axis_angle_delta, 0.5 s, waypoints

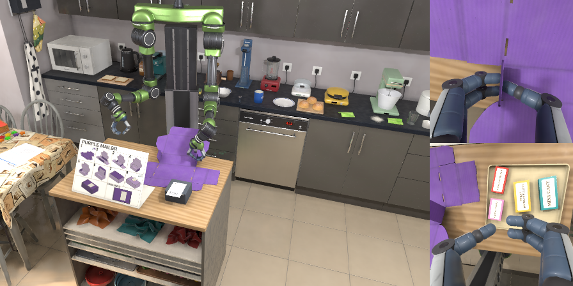R 399 -342 151, 32 7 -94, -15 -98 -13, 16, tips 0 -17 130, 12 16 131, -12 16 131. L 511 145 51, 0 0 -100, -14 -99 0, 0, tips 0 7 128, 12 -8 130, -12 -7 130. Base. Camera 2263 232 1249, -85 1 -52, -1 100 4

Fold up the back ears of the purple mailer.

right position: 0.0 0.0 0.0; gripper: 1.6; thumb: 0.0 0.0 0.0; index: 0.0 0.0 0.0; middle: 0.0 0.0 0.0
left position: -1.6 0.7 0.0; rotation: 0.49 0.13 -0.86 1.1; thumb: 0.0 -1.3 -0.9; index: 0.0 1.1 -0.7; middle: 0.0 1.0 -0.6
base: 0.0 0.0 0.0
